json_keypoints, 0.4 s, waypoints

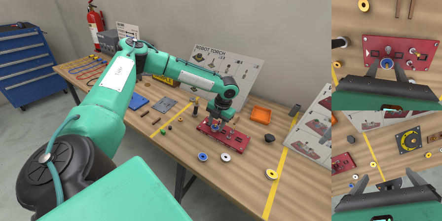R 630 -73 232, 0 0 -100, 0 -100 0, 110. L 613 298 54, -1 1 -100, 6 -100 -1, 46. Base. Head 50 40. Camera 112 66 574, 49 58 -65, 76 -64 0
{"right": {"points": [630.1, -72.8, 352.3, 629.8, -8.1, 232.2, 629.7, -138.1, 232.5]}, "left": {"points": [614.0, 297.3, 174.2, 615.2, 265.3, 53.9, 611.5, 331.6, 54.6]}, "base": [0.0, 0.0, 0.000], "head": [0.871, 0.700]}

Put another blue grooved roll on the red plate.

{"right": {"points": [629.2, -73.1, 352.7, 629.1, -8.3, 232.7, 629.1, -138.3, 232.8]}, "left": {"points": [585.9, 286.0, 233.3, 586.9, 254.0, 113.0, 583.1, 320.2, 113.7]}}
